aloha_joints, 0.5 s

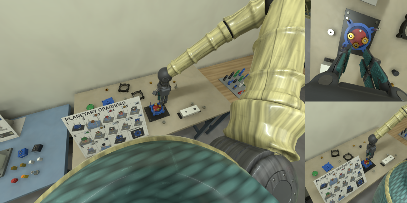R joints 128 44 23 127 -89 -44 -22, 560 -275 132, 0 1 -100, 100 -1 0, 33. Torso joints 799. Base. Head -21 53. Camera 117 -28 789, 55 -22 -80, -37 -93 0
[2.230, 0.763, 0.399, 2.222, -1.558, -0.765, -0.385, 0.29, 0.799, 0.000, 0.000, 0.000, -0.375, 0.933]

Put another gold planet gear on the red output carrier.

[2.150, 0.717, 0.497, 1.991, -1.368, -0.817, -0.665, 0.37, 0.798, 0.000, 0.000, 0.000, -0.374, 0.932]
